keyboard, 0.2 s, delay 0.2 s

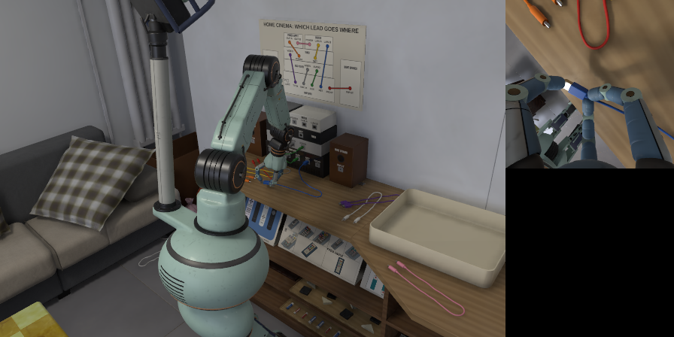R 12 884 1585, -22 97 9, 90 24 -36, 26, tips 0 -48 138, 8 1 135, -8 2 135. Base. Camera 923, -3 45 89, 100 7 0

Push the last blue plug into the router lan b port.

> r1 x15
